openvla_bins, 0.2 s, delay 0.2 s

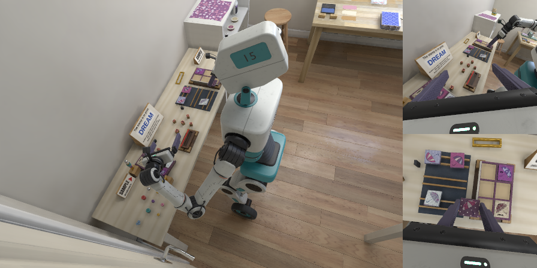R 67 -348 1509, -25 41 88, 37 -80 47, 57. L -169 32 1100, 11 -51 85, 90 -31 -31, 128. Base. Camera 1181, -12 -52 -85

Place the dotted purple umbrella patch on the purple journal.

131 121 132 121 97 76 102 128 128 128 128 128 128 255 128 128 128
